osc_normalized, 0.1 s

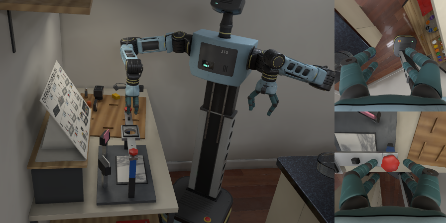R 453 -289 254, 0 0 -100, -79 -62 0, 52, tips 19 -34 131, 19 35 131, -19 34 131, -19 -34 131. L 361 300 400, 0 0 -100, 0 -100 0, 60, tips 19 38 131, 19 -38 131, -19 -37 131, -19 38 131. Base. Camera 1647 449 978, -81 -37 -46, -45 89 9

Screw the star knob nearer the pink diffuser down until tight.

[-0.011, -0.020, 0.000, 0.001, 0.000, 0.277, 0.07, 0.000, 0.000, 0.000, 0.000, 0.000, 0.000, 0.000, 0.000, 0.000, 0.000, 0.000, 0.000, 0.000, 0.000, 0.000, 0.000, 0.000, 0.000, -0.08, 0.000, 0.000, 0.000, 0.000, 0.000, 0.000, 0.000, 0.000, 0.000, 0.000, 0.000, 0.000, 0.000, 0.000, 0.000]
